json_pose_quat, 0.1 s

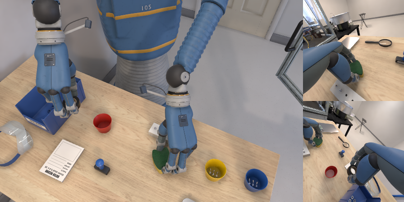R 661 -441 1055, 0 0 -100, 97 -26 0, 51, tips 27 33 198, 42 108 200, 11 112 199, -19 69 90. L 898 -159 893, 6 -27 -96, -100 -5 -5, 61, tips 27 -33 199, 42 -121 200, 12 -119 200, -18 -65 103. Camera 1269 -324 1761, -59 18 -79, 30 95 0
{"right": {"position": [0.661, -0.441, 1.055], "rotation": [0.000, 0.793, 0.610, 0.001], "gripper": 0.051, "thumb": [0.027, 0.033, 0.198], "index": [0.042, 0.108, 0.200], "middle": [0.011, 0.112, 0.199], "ring": [-0.019, 0.069, 0.090]}, "left": {"position": [0.898, -0.159, 0.893], "rotation": [0.078, 0.716, -0.683, 0.118], "gripper": 0.061, "thumb": [0.027, -0.033, 0.199], "index": [0.042, -0.121, 0.200], "middle": [0.012, -0.119, 0.200], "ring": [-0.018, -0.065, 0.103]}}

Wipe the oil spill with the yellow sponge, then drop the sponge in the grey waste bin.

{"right": {"gripper": 0.036, "thumb": [0.028, 0.050, 0.195], "index": [0.040, 0.100, 0.198], "middle": [0.011, 0.104, 0.197]}, "left": {"position": [0.891, -0.166, 0.892], "rotation": [0.077, 0.716, -0.684, 0.118], "gripper": 0.045, "thumb": [0.027, -0.040, 0.198], "index": [0.041, -0.117, 0.200], "middle": [0.011, -0.116, 0.199], "ring": [-0.018, -0.065, 0.102]}}
